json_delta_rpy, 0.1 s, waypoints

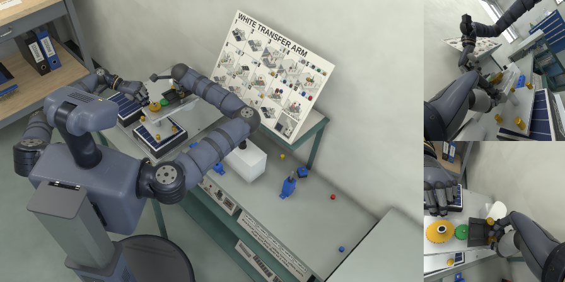R 594 -95 991, 1 0 -100, 94 33 1, 9, tips 9 36 122, 23 55 124, 7 64 125, -10 41 60, -21 40 54. L 550 51 924, -8 -60 -80, 12 79 -60, 0, tips 10 -39 124, 22 -44 123, 6 -50 125, -10 -41 61, -22 -40 55. Base. Camera -496 -497 2101, 61 15 -78, 22 -98 -2

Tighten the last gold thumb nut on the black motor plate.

{"right": {"position": {"x": 1.1, "y": -5.6, "z": -10.1}, "rotation": {"roll": 0.0, "pitch": 0.8, "yaw": -0.6}, "grip": 0.07, "thumb": {"thumb_x": 5.7, "thumb_y": 1.5, "thumb_z": 0.3}, "index": {"index_x": -0.2, "index_y": 2.2, "index_z": 0.5}, "middle": {"middle_x": -0.4, "middle_y": -3.9, "middle_z": -0.1}, "ring": {"ring_x": 0.0, "ring_y": -0.6, "ring_z": 1.7}, "little": {"little_x": 0.4, "little_y": 0.0, "little_z": 1.2}}, "left": {"position": {"x": 0.4, "y": -3.9, "z": -0.9}, "rotation": {"roll": 0.1, "pitch": 0.2, "yaw": -0.1}, "thumb": {"thumb_x": 0.2, "thumb_y": -4.0, "thumb_z": -1.0}, "index": {"index_x": 1.4, "index_y": -4.7, "index_z": 2.2}, "middle": {"middle_x": 0.4, "middle_y": 1.9, "middle_z": -0.9}, "ring": {"ring_x": -0.1, "ring_y": 0.3, "ring_z": 0.6}, "little": {"little_x": 0.2, "little_y": 0.0, "little_z": -0.1}}}
